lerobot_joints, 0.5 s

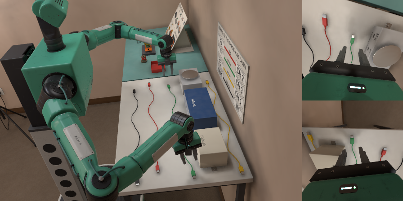R joints 56 58 -64 107 -111 87 -56, 564 -331 99, 11 2 -99, -98 -19 -11, 40. L joints 64 64 -73 106 78 -87 133, 540 373 110, -1 0 -100, 100 4 -1, 40. Torso joints 680. Base. Camera 472 -1113 983, -3 81 -58, 99 -4 -12
{"right_j1.pos": 55.9, "right_j2.pos": 58.4, "right_j3.pos": -63.6, "right_j4.pos": 107.3, "right_j5.pos": -111.1, "right_j6.pos": 86.5, "right_j7.pos": -56.3, "right_grip.pos": 36, "left_j1.pos": 64.2, "left_j2.pos": 64.0, "left_j3.pos": -72.7, "left_j4.pos": 106.4, "left_j5.pos": 77.9, "left_j6.pos": -87.3, "left_j7.pos": 133.2, "left_grip.pos": 36, "t1.pos": 680.5, "forward.pos": 0.0, "left.pos": 0.0, "turn_left.pos": 0.0}

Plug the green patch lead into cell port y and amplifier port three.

{"right_j1.pos": 51.8, "right_j2.pos": 56.8, "right_j3.pos": -64.9, "right_j4.pos": 104.1, "right_j5.pos": -116.0, "right_j6.pos": 81.9, "right_j7.pos": -49.4, "right_grip.pos": 36, "left_j1.pos": 58.6, "left_j2.pos": 62.6, "left_j3.pos": -74.4, "left_j4.pos": 103.9, "left_j5.pos": 73.2, "left_j6.pos": -81.0, "left_j7.pos": 133.2, "left_grip.pos": 36, "t1.pos": 680.6, "forward.pos": 0.3, "left.pos": -0.2, "turn_left.pos": 0.0}
